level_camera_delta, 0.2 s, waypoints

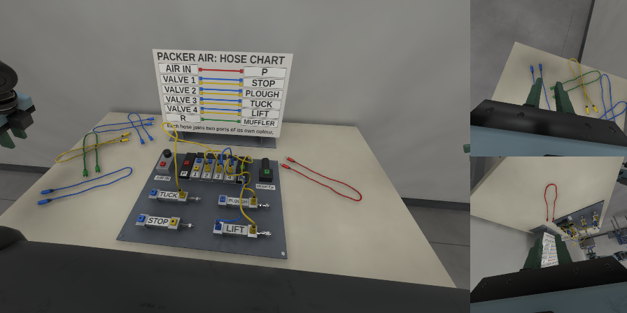R 551 270 238, -67 67 32, -43 0 -90, 25. L -574 282 299, -56 83 0, 0 0 100, 25. Base. Head 5 50. Camera 522, 0 76 64, 100 0 0

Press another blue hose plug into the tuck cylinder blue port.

R500500500500499500500 L427552480498483525500 B500500500
